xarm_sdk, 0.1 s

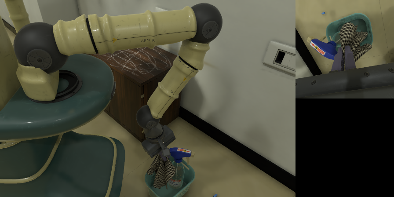R 367 54 272, 29 5 -96, -77 -58 -26, 5. Camera 312 -465 973, -2 78 -63, 100 2 0
arm.set_servo_cartesian([366.9, 54.3, 272.2, -164.7, -7.6, -55.2])
arm.set_gripper_position(37)

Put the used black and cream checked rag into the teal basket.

arm.set_servo_cartesian([376.0, 55.5, 241.9, -164.3, -6.1, -60.3])
arm.set_gripper_position(51)
